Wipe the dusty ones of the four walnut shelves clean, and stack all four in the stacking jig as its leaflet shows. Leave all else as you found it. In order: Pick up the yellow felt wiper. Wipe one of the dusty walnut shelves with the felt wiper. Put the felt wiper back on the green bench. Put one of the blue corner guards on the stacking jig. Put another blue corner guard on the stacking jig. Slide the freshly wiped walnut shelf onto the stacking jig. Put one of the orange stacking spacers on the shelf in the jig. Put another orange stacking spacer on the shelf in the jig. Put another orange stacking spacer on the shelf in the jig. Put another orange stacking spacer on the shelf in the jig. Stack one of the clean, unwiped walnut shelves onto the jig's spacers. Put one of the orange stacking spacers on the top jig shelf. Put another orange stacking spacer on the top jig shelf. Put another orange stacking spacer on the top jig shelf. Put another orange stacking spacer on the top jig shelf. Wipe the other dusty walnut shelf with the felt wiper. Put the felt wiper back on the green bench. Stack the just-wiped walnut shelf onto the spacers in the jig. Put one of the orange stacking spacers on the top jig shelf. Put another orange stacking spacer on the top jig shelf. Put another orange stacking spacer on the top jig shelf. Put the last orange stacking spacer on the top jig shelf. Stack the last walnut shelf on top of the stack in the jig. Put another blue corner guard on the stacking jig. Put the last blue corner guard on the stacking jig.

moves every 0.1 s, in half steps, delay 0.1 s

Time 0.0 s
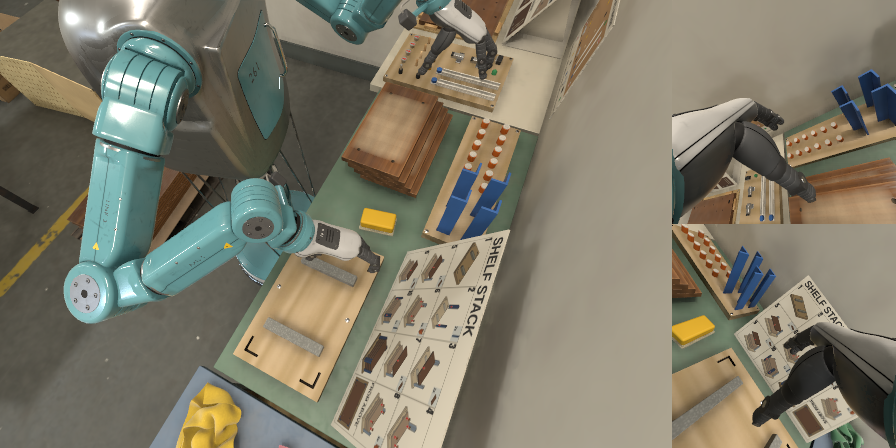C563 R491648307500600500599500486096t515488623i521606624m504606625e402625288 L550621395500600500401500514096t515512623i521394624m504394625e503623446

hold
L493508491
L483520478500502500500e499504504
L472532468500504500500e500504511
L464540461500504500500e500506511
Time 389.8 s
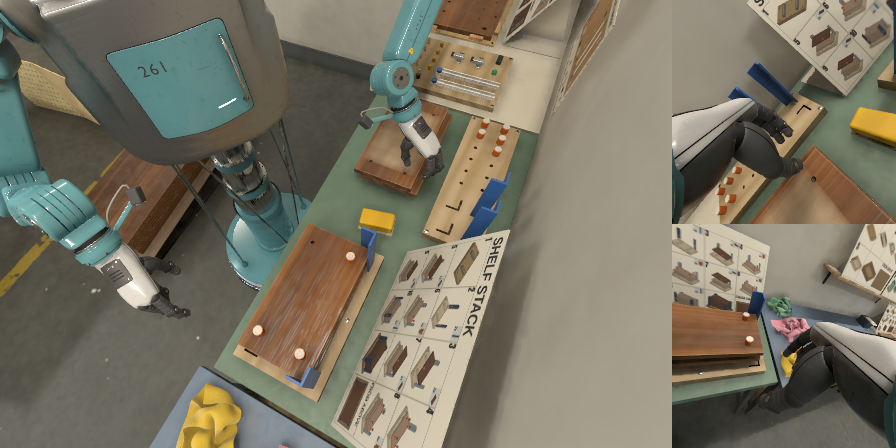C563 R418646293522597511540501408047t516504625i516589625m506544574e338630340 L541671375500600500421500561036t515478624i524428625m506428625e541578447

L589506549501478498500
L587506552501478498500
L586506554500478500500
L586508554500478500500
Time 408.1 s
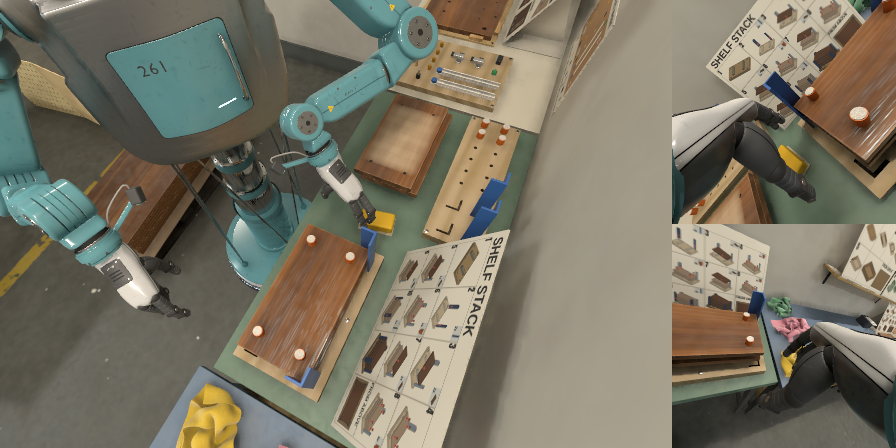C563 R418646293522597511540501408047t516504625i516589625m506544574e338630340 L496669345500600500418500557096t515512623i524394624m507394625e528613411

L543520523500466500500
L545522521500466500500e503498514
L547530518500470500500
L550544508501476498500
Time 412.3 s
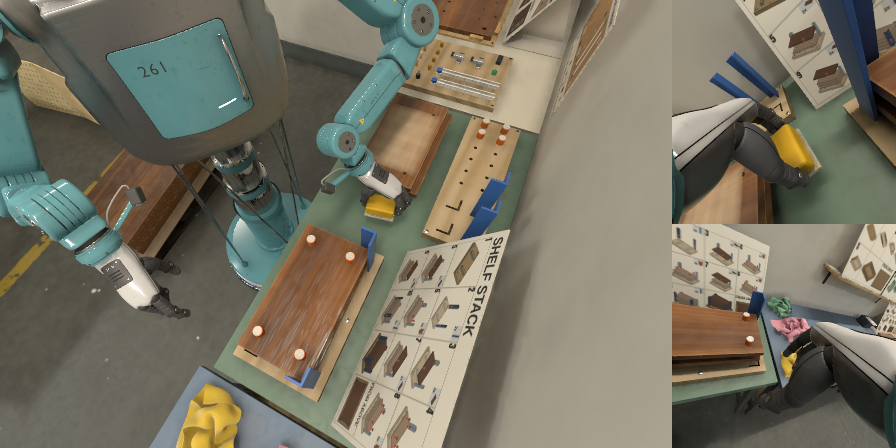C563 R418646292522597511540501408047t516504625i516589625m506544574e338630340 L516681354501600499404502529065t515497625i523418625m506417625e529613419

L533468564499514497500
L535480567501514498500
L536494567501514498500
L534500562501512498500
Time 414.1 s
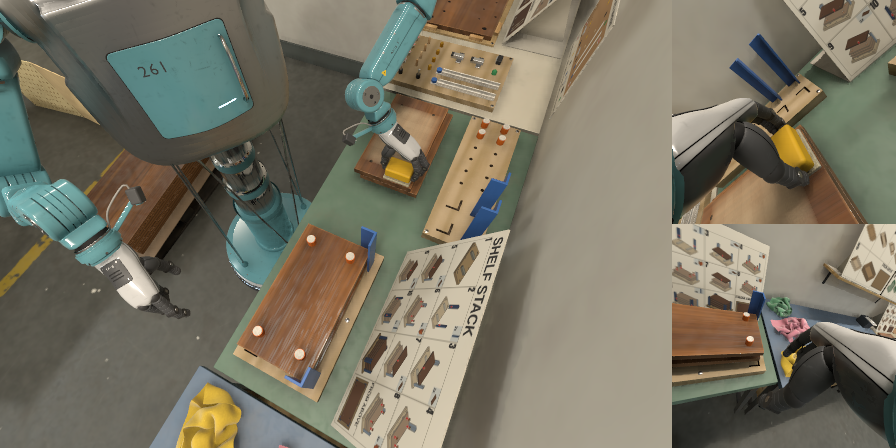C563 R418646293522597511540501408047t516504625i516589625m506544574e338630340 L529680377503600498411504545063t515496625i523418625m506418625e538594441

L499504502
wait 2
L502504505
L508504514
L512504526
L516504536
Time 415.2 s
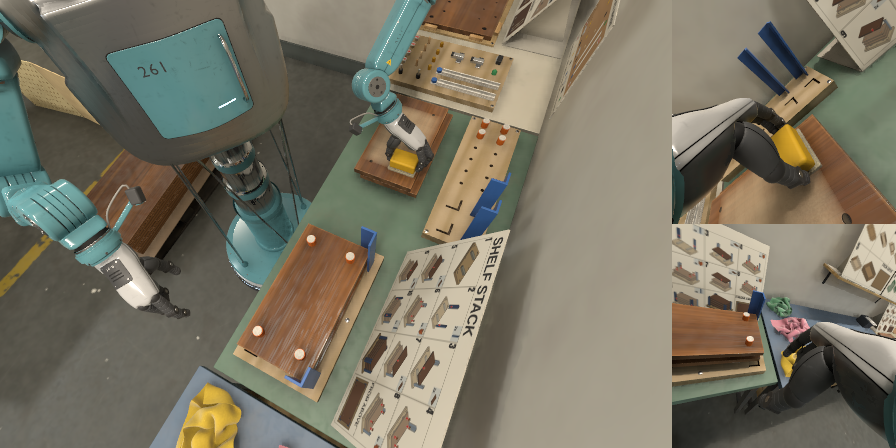C563 R418646293522597511540501408047t516504625i516589625m506544574e338630340 L534680386503600498410504544063t516496625i524418625m506418625e539586447

L520504542
L521504540
L521504540
L521504540
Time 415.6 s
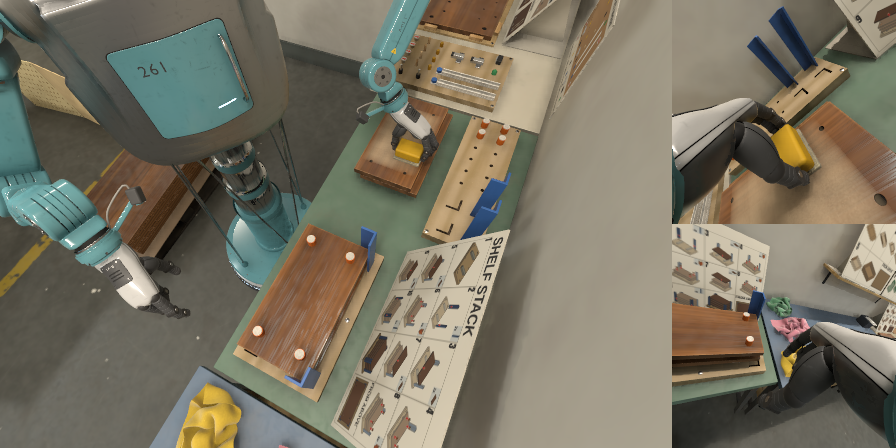C563 R418646293522597511540501408047t516504625i516589625m506544574e338630340 L538680394503600498411504545063t515496625i524418625m506418625e540580450

L521504540
L521504540
L519504541
L520504542
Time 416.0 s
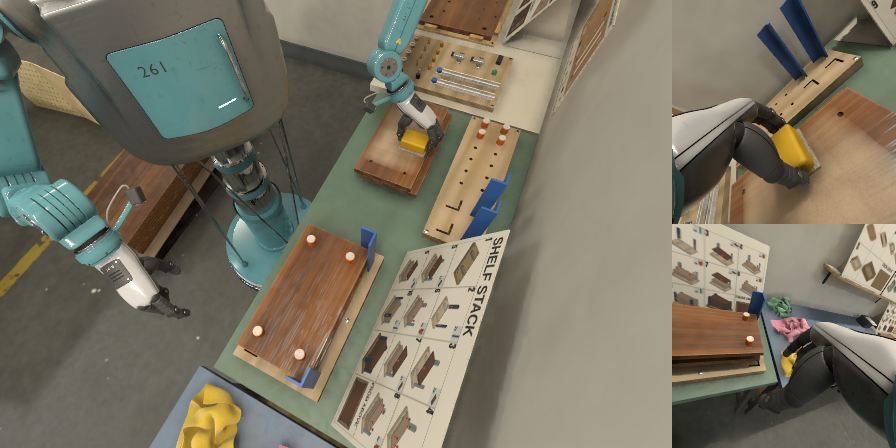C563 R418646292522597511540501408047t516504625i516589625m506544574e338630340 L542680402503600498411504545063t515496625i524418625m506418625e540574452

L520504542
L522504543
L522504543
L520504542
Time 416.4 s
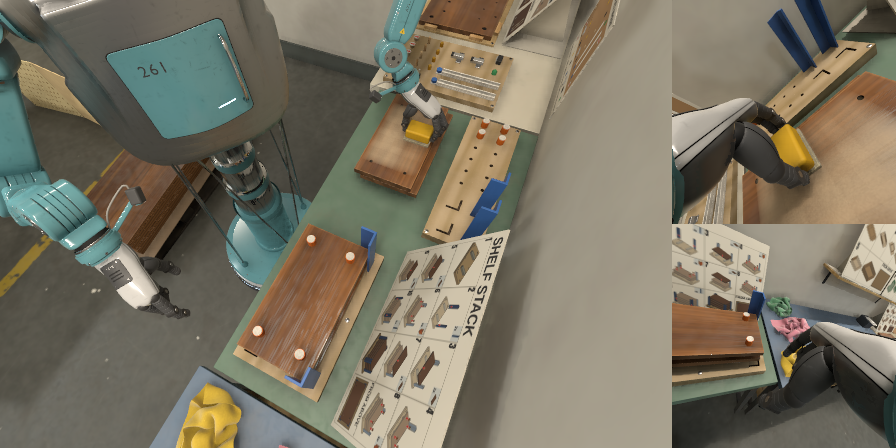C563 R418646293522597511540501408047t516504625i516589625m506544574e338630340 L545680409503600498410504544063t515496625i524418625m506418625e540571453

L520504542
L520504542
L522504543
L520504542
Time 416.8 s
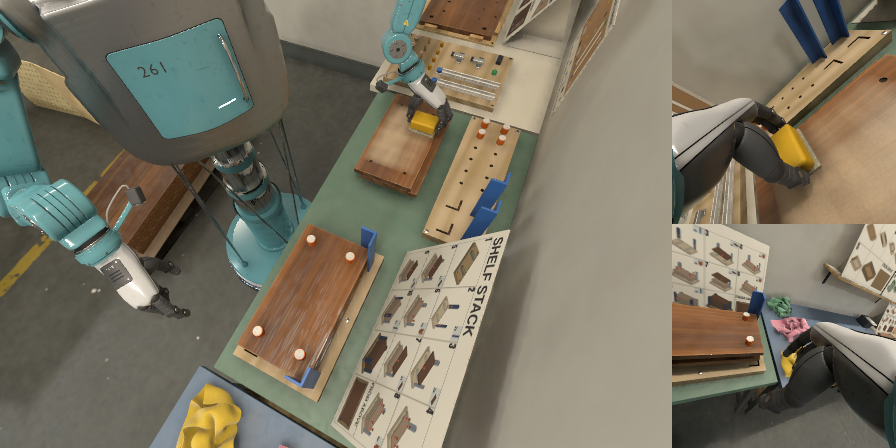C563 R418646292522597511540501408047t516504625i516589625m506544574e338630340 L550680418503600498411504544063t515496625i524418625m506418625e539566454

L521504540
L520504542
L520504542
L518504537
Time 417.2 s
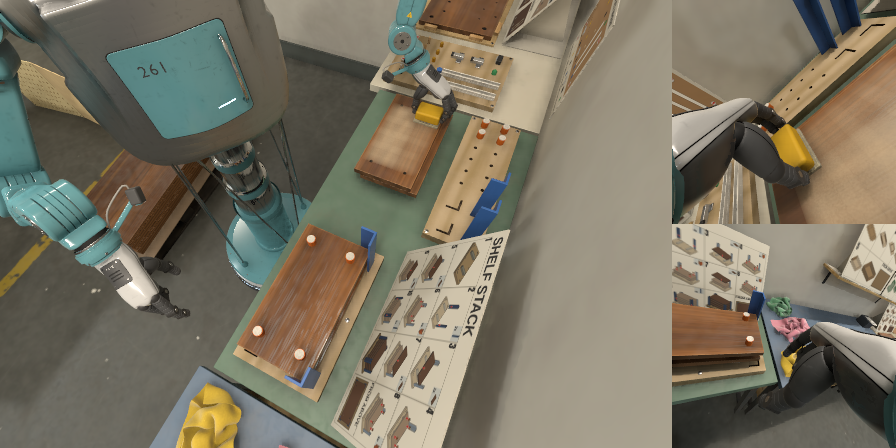C563 R418646292522597511540501408047t516504625i516589625m506544574e338630340 L554680426503600498411504544063t515496625i524418625m506418625e539564455

L516504532
L512504524
L509504516
hold
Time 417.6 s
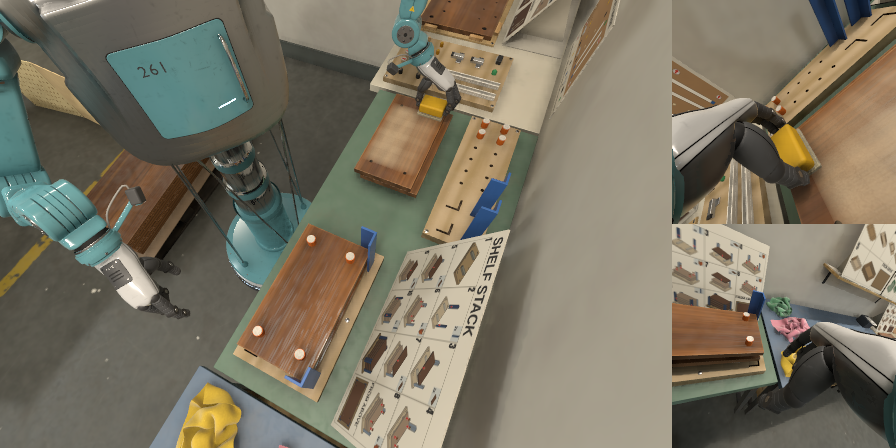C563 R418646292522597511540501408047t516504625i516589625m506544574e338630340 L557680431503600498411504545063t515496625i524418625m506418625e539563455

hold
hold
L499504502
L495504496
L490504486
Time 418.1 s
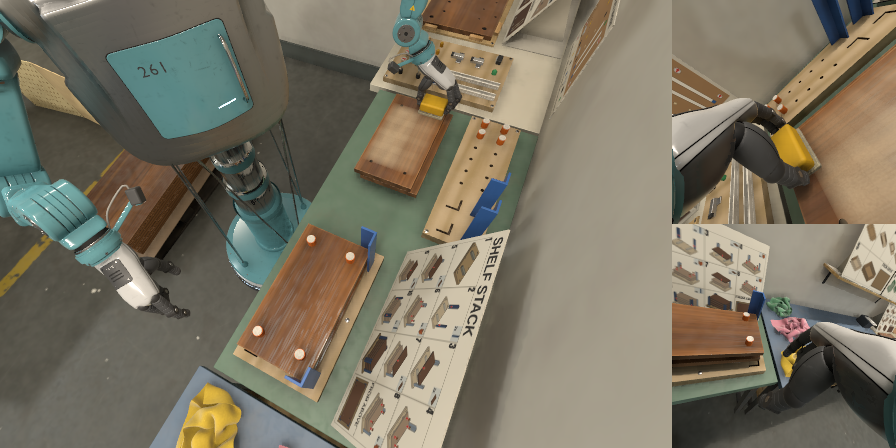C563 R418646293522597511540501408047t516504625i516589625m506544574e338630340 L557680432504600498410504544063t515496625i524418625m506418625e539563455

L485504473
L480504462
L477504459
L477504459
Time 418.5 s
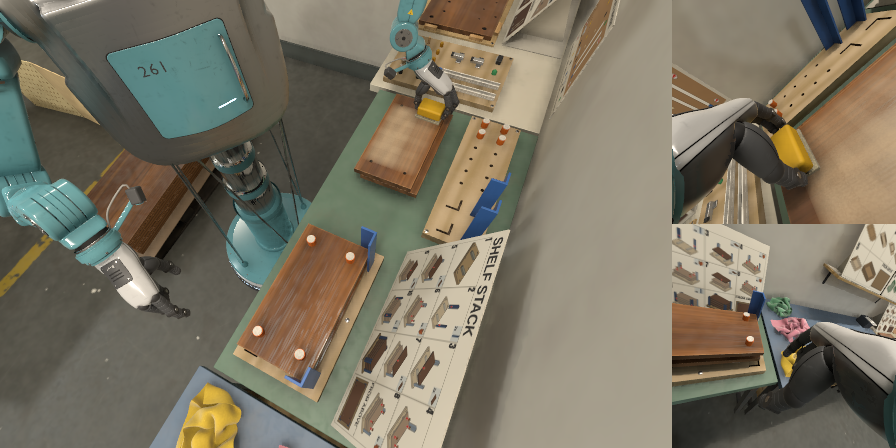C563 R418646293522597511540501408047t516504625i516589625m506544574e338630340 L554680426504600499411504544063t512495625i524418625m506417625e539565455

L477504459
L479504460
L477504459t504477499i499511499
L478504457
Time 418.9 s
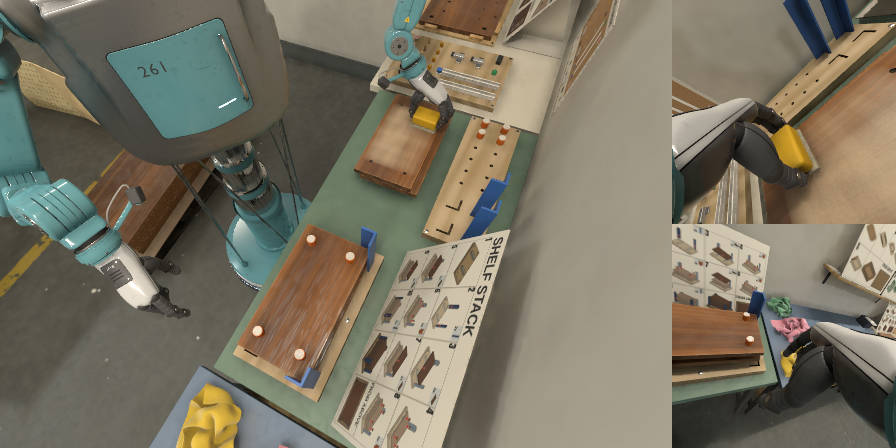C563 R418646293522597511540501408047t516504625i516589625m506544574e338630340 L550680418504600499411504544063t512495625i524418625m506417625e539567454

L477504459
L477504459
L477504459t505477499
L477504459
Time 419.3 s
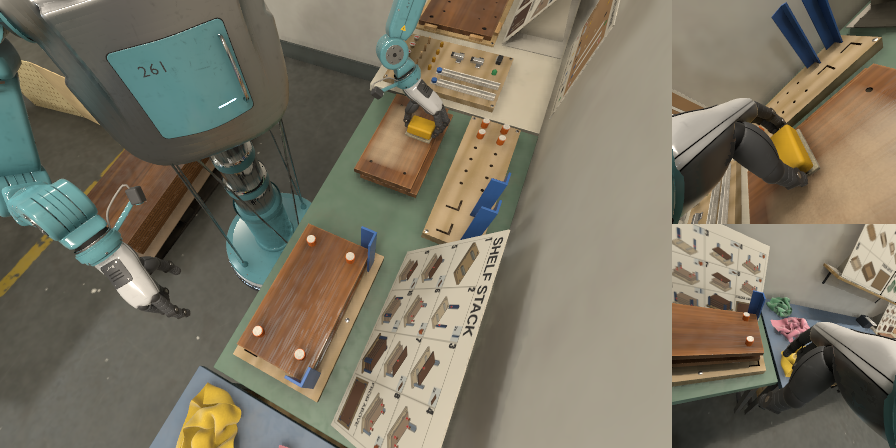C563 R418646293522597511540501408047t516504625i516589625m506544574e338630340 L545680410504600499411504545063t513496625i524418625m506418625e540571453

L478504457
L477504459
L479504460
L478504462
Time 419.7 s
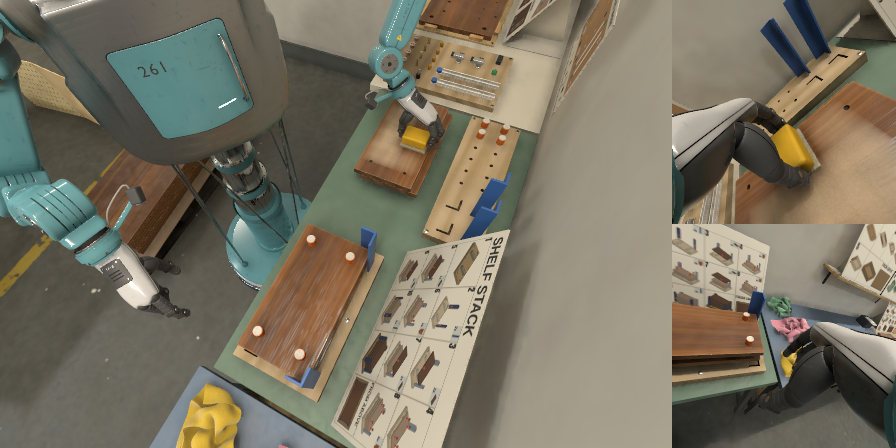C563 R418646293522597511540501408047t516504625i516589625m506544574e338630340 L541680401504600498411504545063t516496625i524418625m506418625e540576452

L478502462t502473497i499515499m499513499
L478502462
L479502460
L477504459
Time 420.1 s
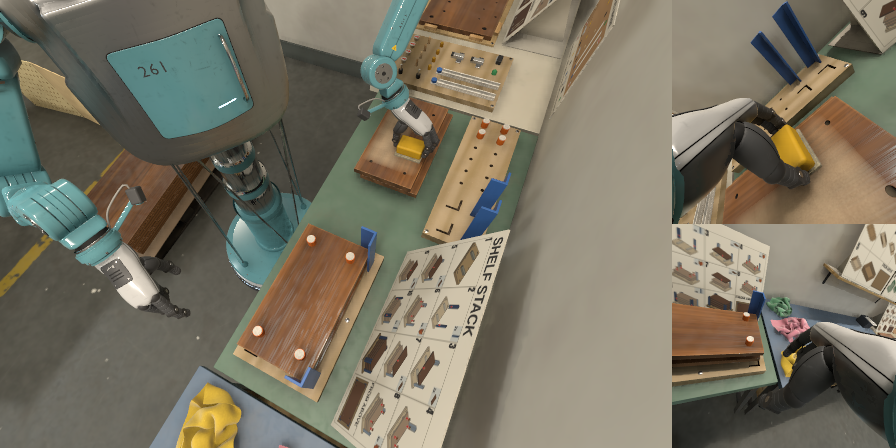C563 R418646293522597511540501408047t516504625i516589625m506544574e338630340 L537680393504600498410504544062t516496625i524419626m506419626e540582450

L479504460
L479504460
L477504459
L476504461
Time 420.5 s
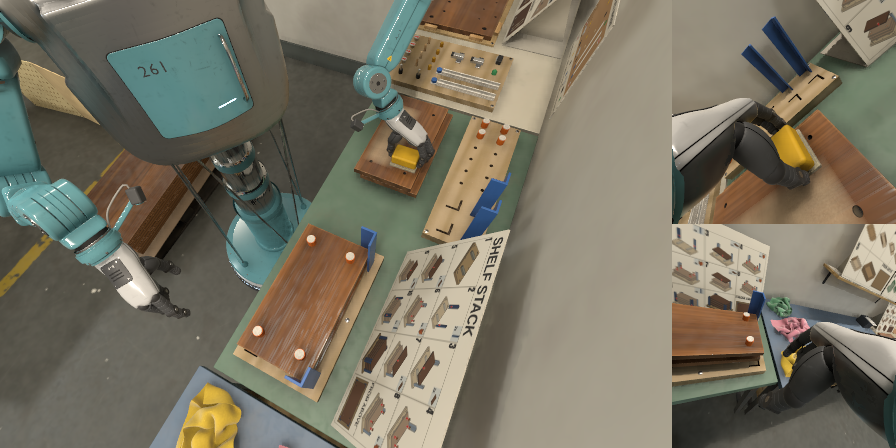C563 R418646293522597511540501408047t516504625i516589625m506544574e338630340 L533680386504600498410504544062t516496625i524419626m505419626e539588446

L478504462
L480504467
L484504475t501473497i499514498
L490504481
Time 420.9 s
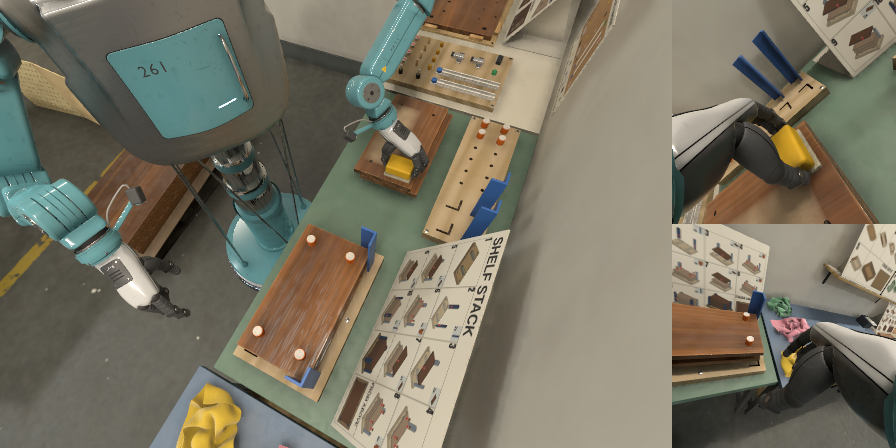C563 R418646293522597511540501408047t516504625i516589625m506544574e338630340 L529680379504600498411504545062t516496625i524419626m506419626e538594443

L495502490
hold
hold
hold
L496504500
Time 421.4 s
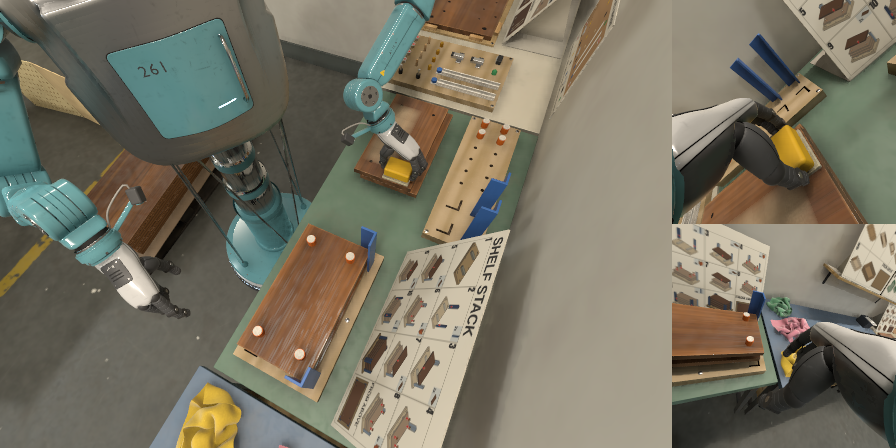C563 R418646293522597511540501408047t516504625i516589625m506544574e338630340 L528680378504600498410504544062t515496624i523419626m505419626e538595442

L488502504
L476502508
L470502512
L470502512
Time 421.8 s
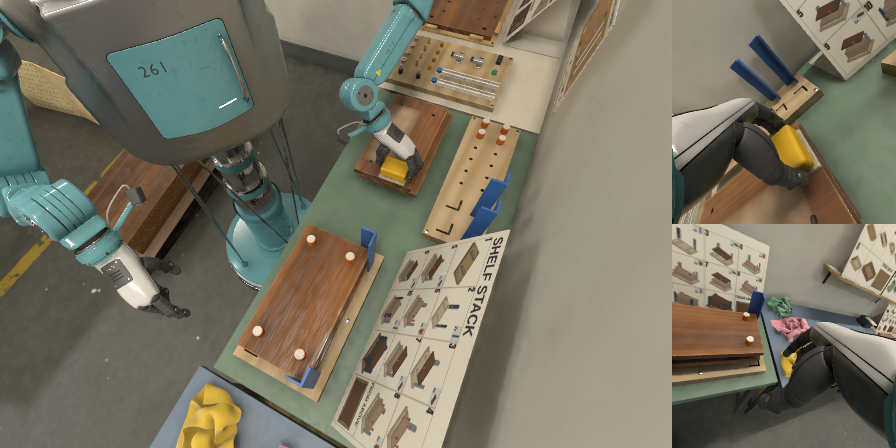C563 R418646293522597511540501408047t516504625i516589625m506544574e338630340 L524680379504600498411504545062t515496624i524419626m506419626e537596442

L472504513
L472504511
L482502508t500473497m501512497
hold
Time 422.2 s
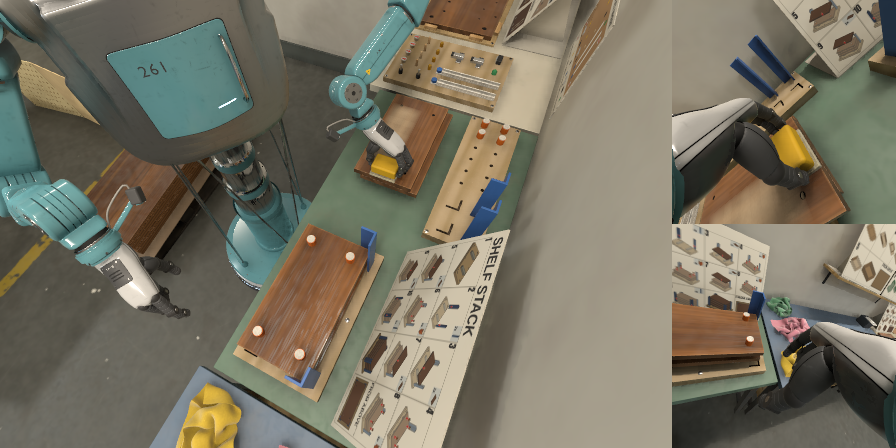C563 R418646293522597511540501408047t516504625i516589625m506544574e338630340 L520680381504600498411504545062t515496624i524419626m506419626e536598443

hold
hold
L502502505
L506504513
L512504524
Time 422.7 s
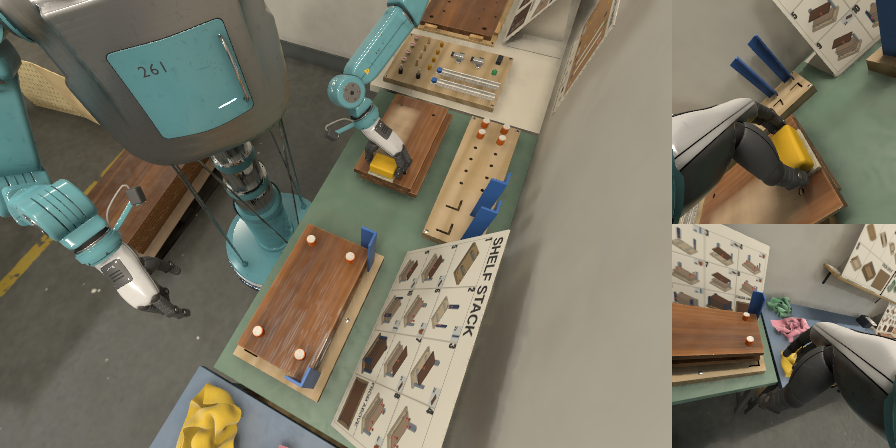C563 R418646293522597511540501408047t516504625i516589625m506544574e338630340 L520680382504600498411504545062t514496624i524419626m507419626e536597443

L517504534
L521504540
L522504543t502473498i498513499m499512498
L522504543
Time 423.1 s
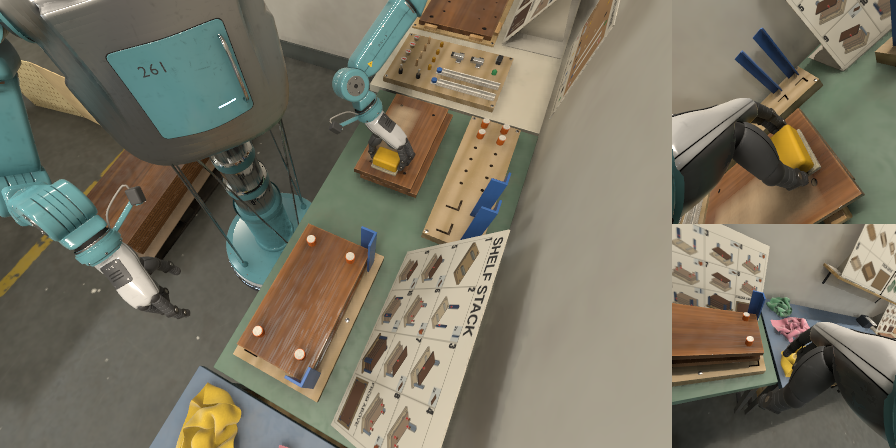C563 R418646293522597511540501408047t516504625i516589625m506544574e338630340 L523680388504600498411504545062t514496624i524420626m507419626e538591447

L522504543
L522504543
L522504543
L522504543
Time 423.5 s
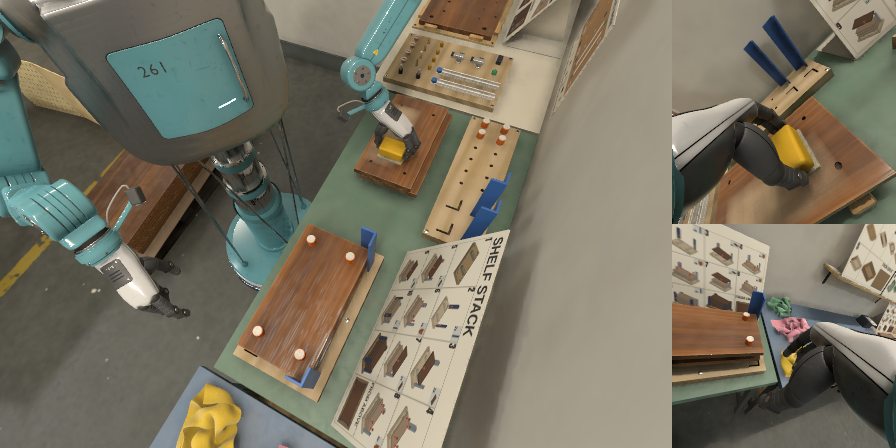C563 R418646293522597511540501408047t516504625i516589625m506544574e338630340 L527680396504600498411504545062t514496624i524419626m506419626e539584451

L522504543
L522504543
L522504543
L522504543
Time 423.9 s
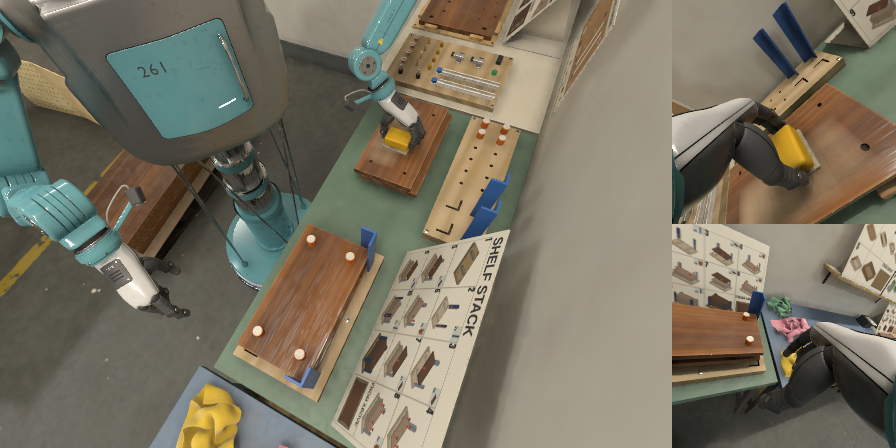C563 R418646293522597511540501408047t516504625i516589625m506544574e338630340 L531680405504600498411504545062t515496624i524419626m506419626e539578453

L522504543
L524504543
L522504543
L522504543
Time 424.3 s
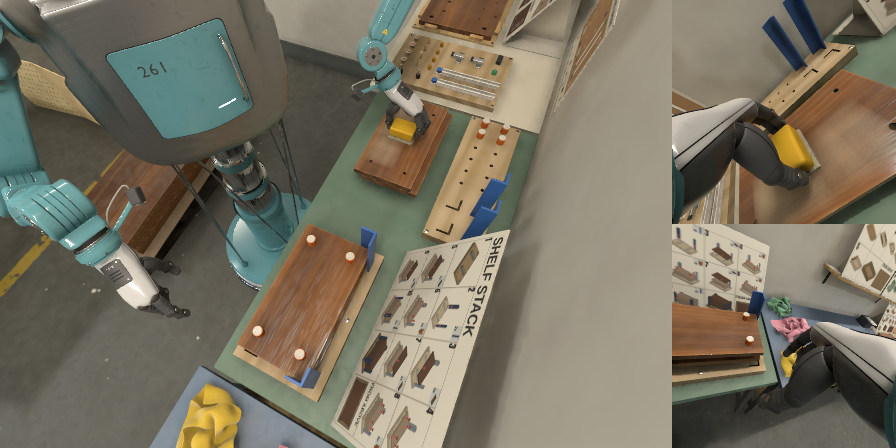C563 R418646293522597511540501408047t516504625i516589625m506544574e338630340 L536680413504600498411504545062t515496624i524419626m506419626e539573454

L522504543
L522504543
L522504543t503472498i499513498
L522504543
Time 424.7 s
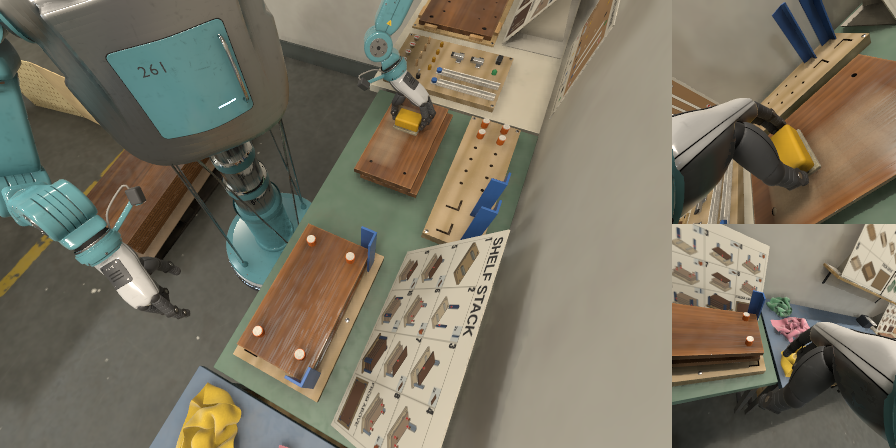C563 R418646292522597511540501408047t516504625i516589625m506544574e338630340 L540680421504600498411504545062t515496624i524419626m506419626e539568454

L522504543
L522504545
L522504545
L521504540
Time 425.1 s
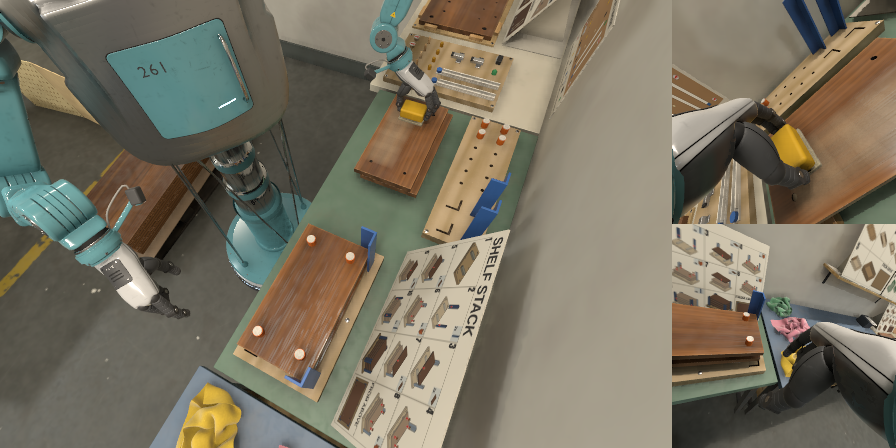C563 R418646292522597511540501408047t516504625i516589625m506544574e338630340 L544680430504600498411504545062t517495624i524419626m506419626e539566454

L519502535
L516502530
L514504525t499473497
L509504516
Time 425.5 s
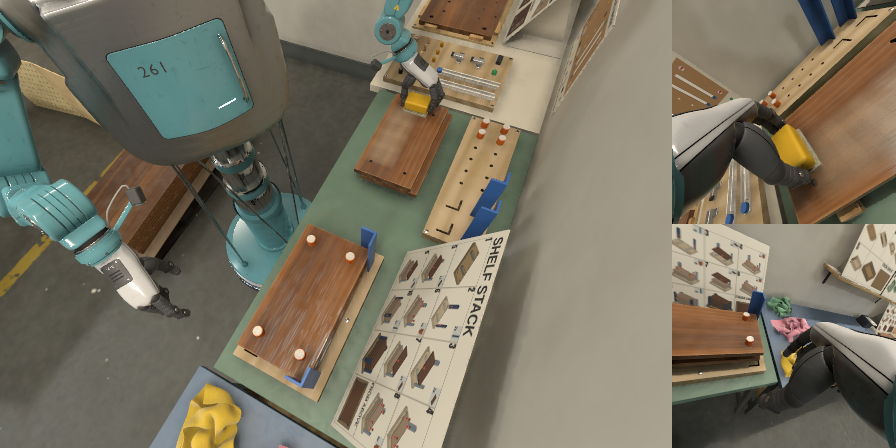C563 R418646292522597511540501408047t516504625i516589625m506544574e338630340 L547680436503600498411504545062t517495624i524419626m506419626e539564455

hold
L502504505
hold
hold
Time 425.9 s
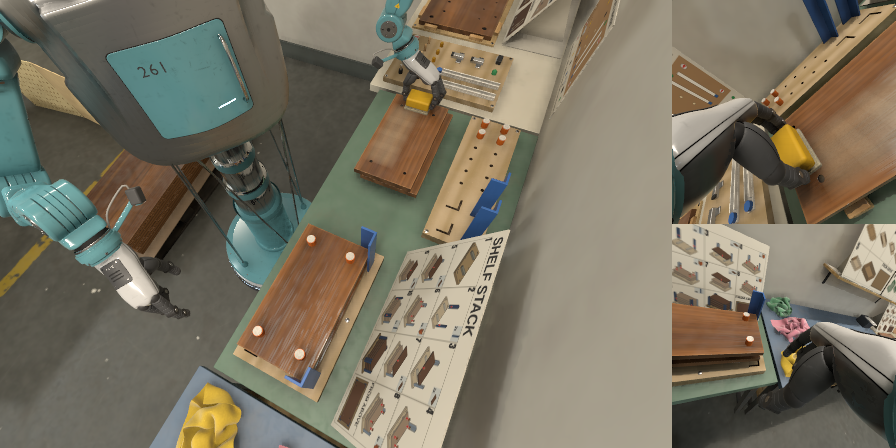C563 R418646292522597511540501408047t516504625i516589625m506544574e338630340 L548680437504600498411504545062t516495624i524419626m506419626e539564455

L499504497
L493504489
L488504476t499473497
L483504466
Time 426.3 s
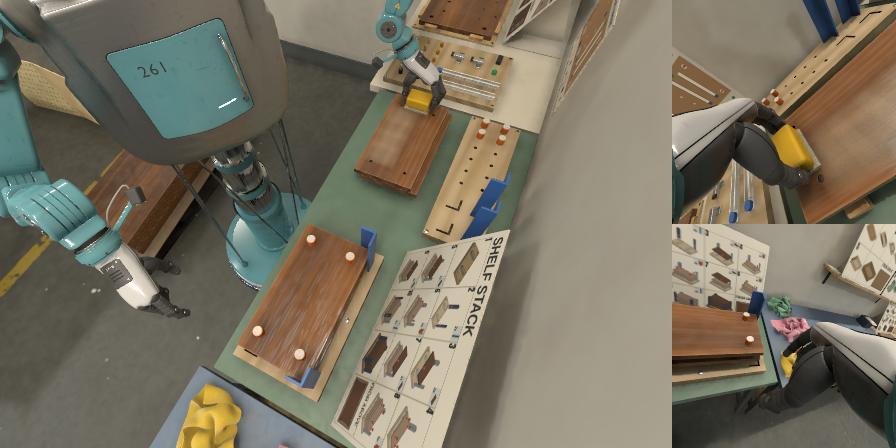C563 R418646293522597511540501408047t516504625i516589625m506544574e338630340 L547680436504600498411504544062t515495624i524419626m506419626e539565455

L479504460
L478504457
L478504457
L480502458
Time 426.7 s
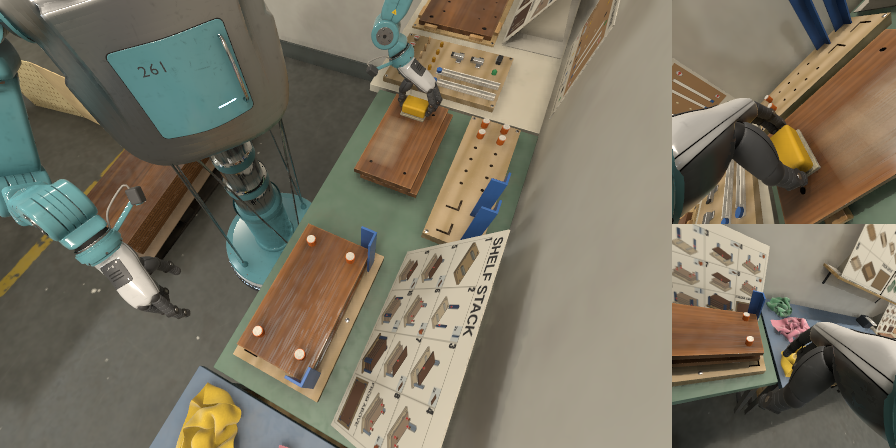C563 R418646293522597511540501408047t516504625i516589625m506544574e338630340 L544680430504600498410504544062t513495624i523419626m506419626e539566454

L480504458
L480504458
L479502460
L479502460
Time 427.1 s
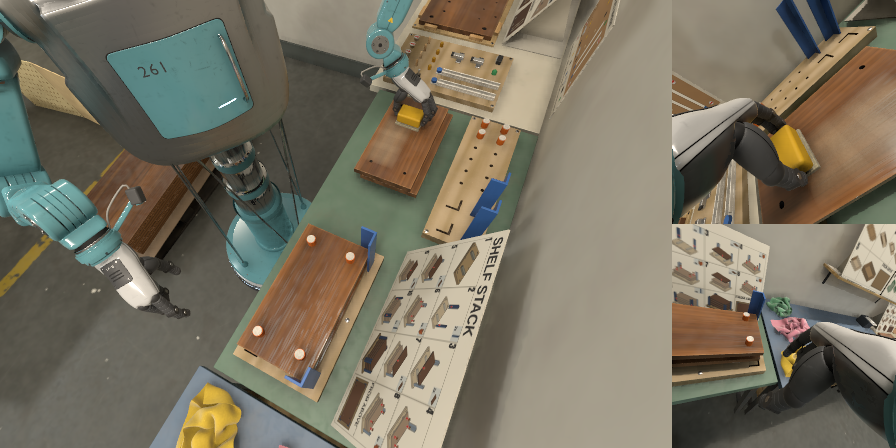C563 R418646293522597511540501408047t516504625i516589625m506544574e338630340 L539680420504600498410504544062t513495624i524419626m506419626e539570454

L481502459
L480504458
L479504460t503473498
L480504458
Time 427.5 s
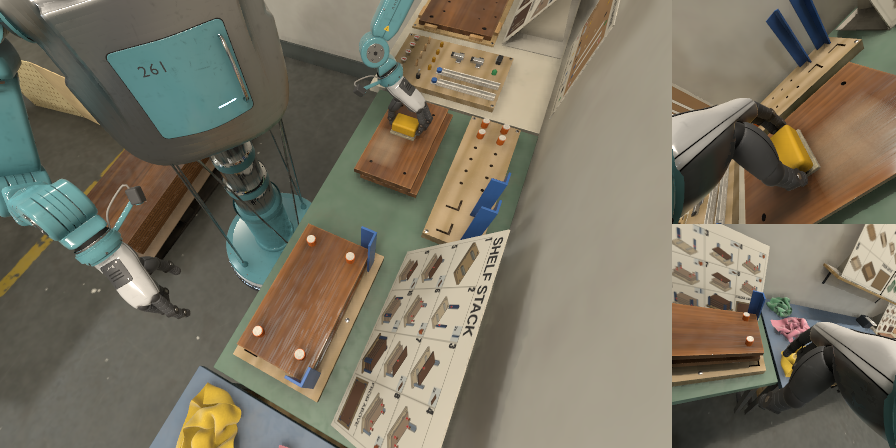C563 R418646293522597511540501408047t516504625i516589625m506544574e338630340 L535680413504600499410504544062t513495624i524419626m506419626e539574453

L478504457
L478502457
L478502457
L480504458
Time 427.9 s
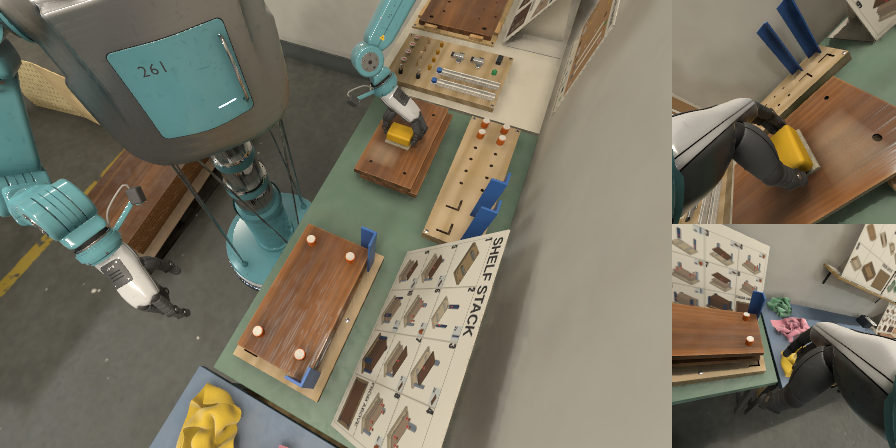C563 R418646293522597511540501408047t516504625i516589625m506544574e338630340 L531680404504600498410504544062t514495624i523419626m506419626e539580452

L480504458
L480502458t504473498
L477502459
L480504458
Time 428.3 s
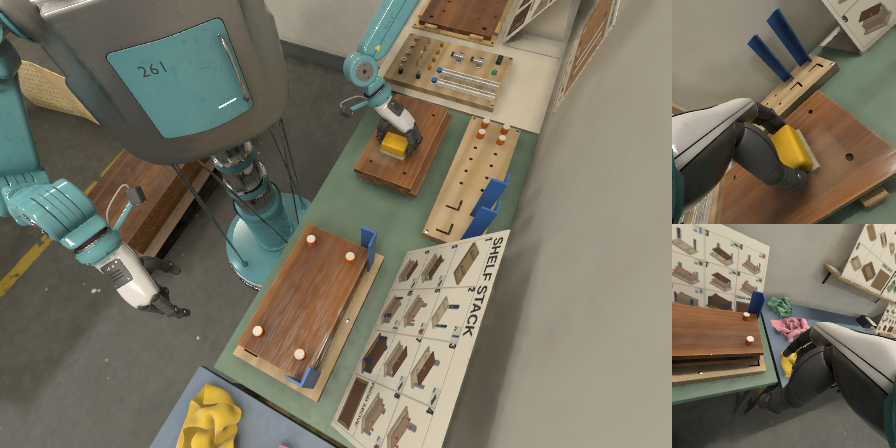C563 R418646293522597511540501408047t516504625i516589625m506544574e338630340 L527680396504600498410504544062t514496624i523419626m506419626e538587450

L480502458
L479502460
L479504460
L482502463
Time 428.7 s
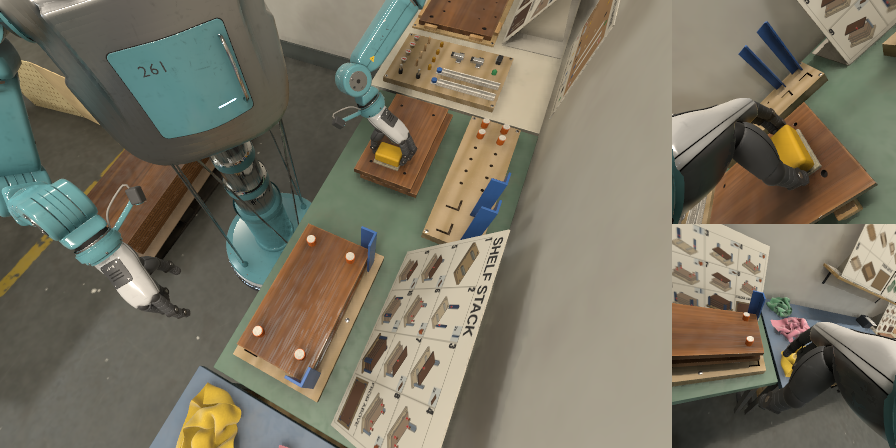C563 R418646293522597511540501408047t516504625i516589625m506544574e338630340 L522680388504600498410504544062t515496624i523419626m506419626e537594447

L486502469
L490504477
L493502485
hold
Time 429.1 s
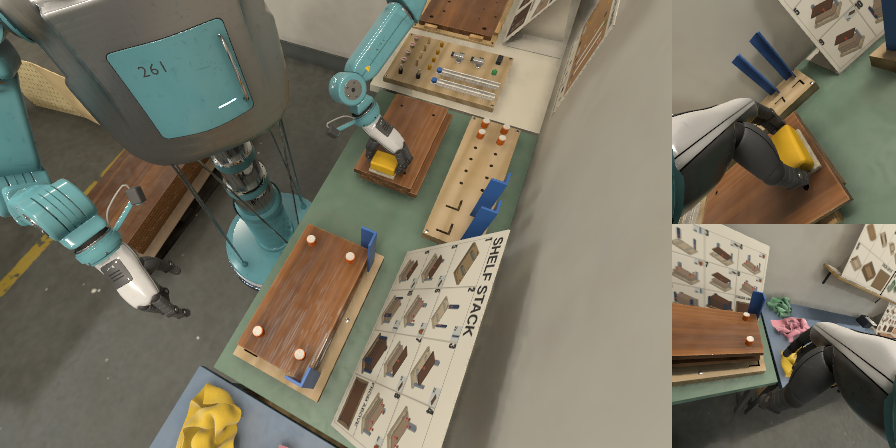C563 R418646293522597511540501408047t516504625i516589625m506544574e338630340 L520680383504600498410504544062t515496624i523419626m506419626e536598444

hold
hold
L493502502
L479502505
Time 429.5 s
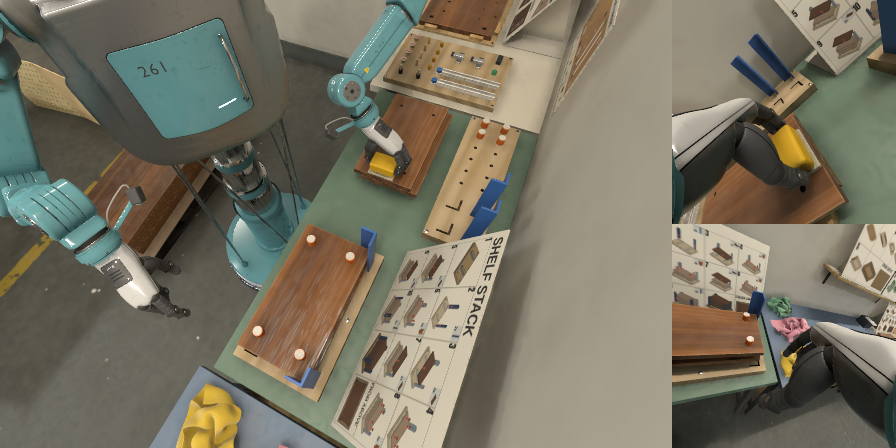C563 R418646293522597511540501408047t516504625i516589625m506544574e338630340 L519680382504600498411504544062t515496624i524419626m506419626e536598444

L468502511
L465502514
L472502511
L487502506
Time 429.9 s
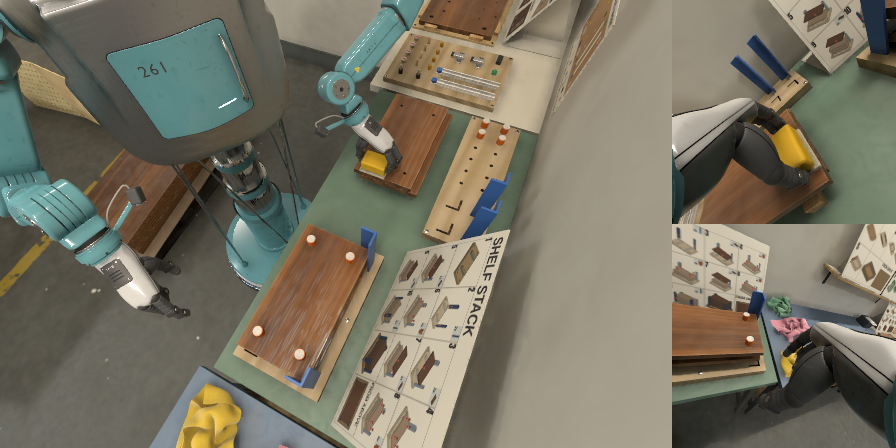C563 R418646293522597511540501408047t516504625i516589625m506544574e338630340 L513680384504600498411504545062t516496624i524419626m506419626e534602444

hold
hold
L499502502
L503502510
L508504518
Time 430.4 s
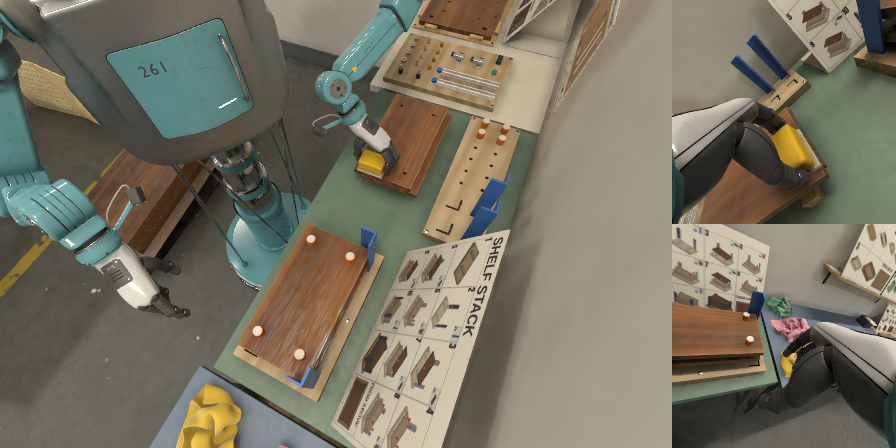C563 R418646293522597511540501408047t516504625i516589625m506544574e338630340 L512680385504600498411504545062t516496624i524419626m506419626e534602444

L515504529
L520504538
L523504541t500473498
L522504543
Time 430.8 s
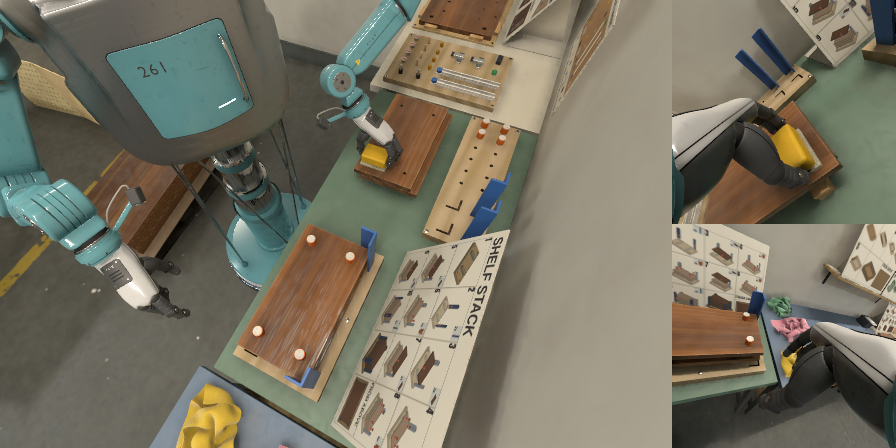C563 R418646293522597511540501408047t516504625i516589625m506544574e338630340 L516680392503600498411504545062t517496624i524419626m506419626e536595448

L522504543
L522504543
L522504543
L522504543
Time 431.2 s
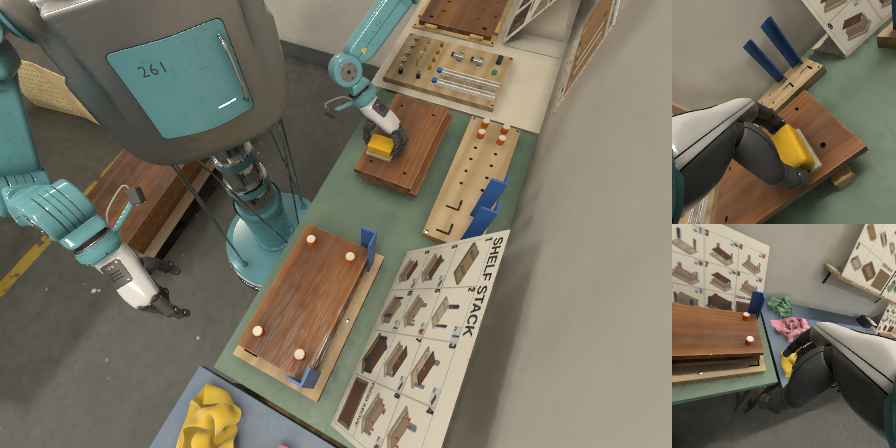C563 R418646293522597511540501408047t516504625i516589625m506544574e338630340 L520680400503600498411504545062t517496624i524419626m506419626e537588451

L522504543t499473498
L522504543
L522504543
L522504543
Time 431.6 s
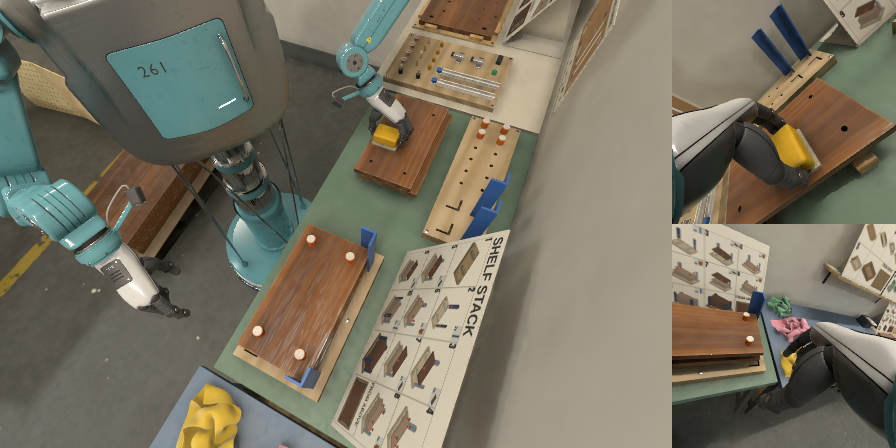C563 R418646293522597511540501408047t516504625i516589625m506544574e338630340 L524680408503600498411504545062t516496624i524419626m506419626e538581453

L522504543
L523504541
L522504543
L522504543
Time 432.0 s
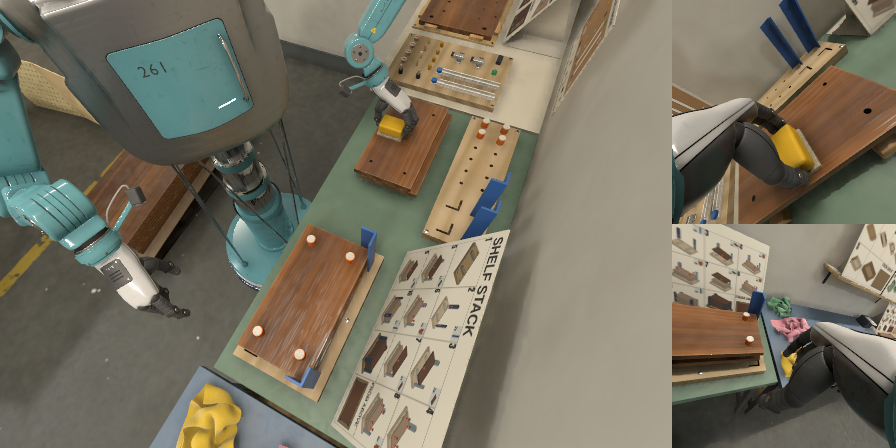C563 R418646292522597511540501408047t516504625i516589625m506544574e338630340 L528680416503600498411504545062t516496624i524419626m506419626e539576454

L522504543
L522504543
L522504543
L522504543
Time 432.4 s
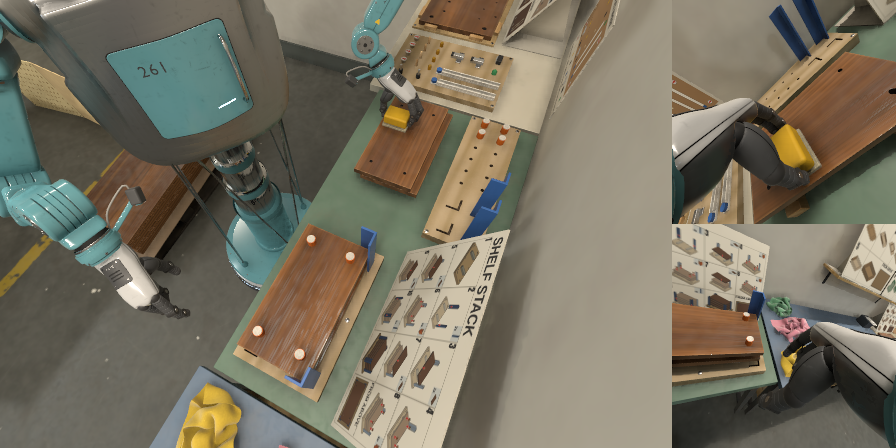C563 R418646292522597511540501408047t516504625i516589625m506544574e338630340 L532680425503600498411504545062t515496624i524419626m506419626e539571454

L522504543
L522504543
L522504543
L521504540
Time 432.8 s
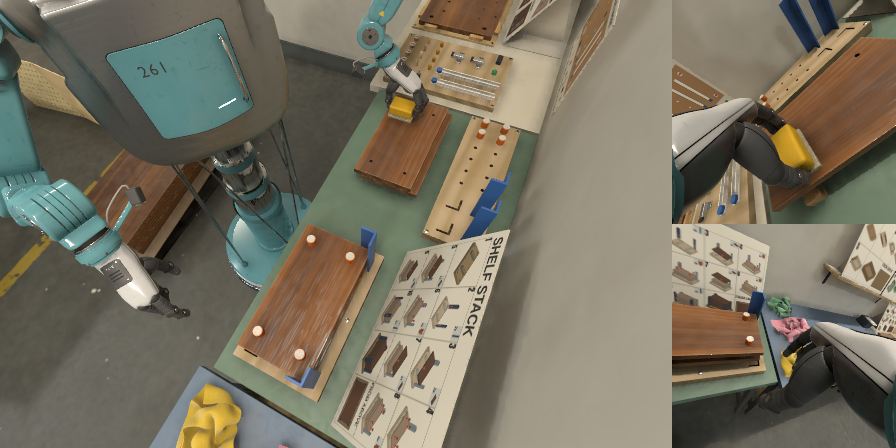C563 R418646292522597511540501408047t516504625i516589625m506544574e338630340 L537680433503600498411504545062t516496624i524419626m506419626e539568454

L522504538
L518502537
L515504529
L510504519
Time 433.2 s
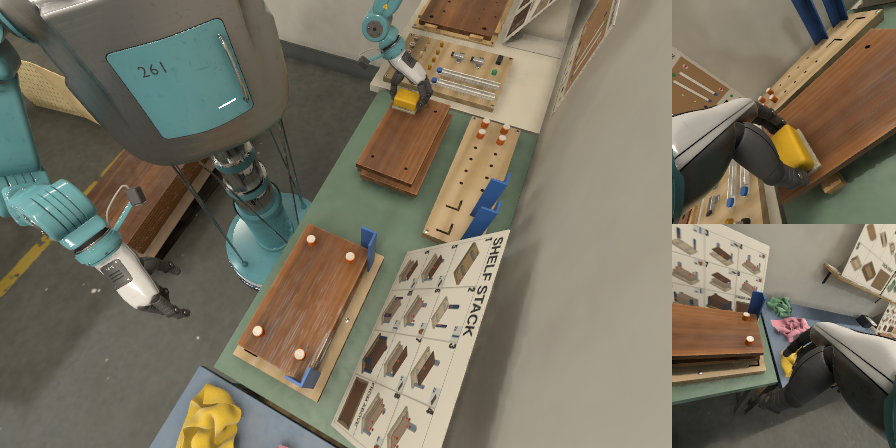C563 R418646293522597511540501408047t516504625i516589625m506544574e338630340 L540680439503600498411504545062t515496624i524419626m506419626e539567454

L508502514
hold
L501504503
hold
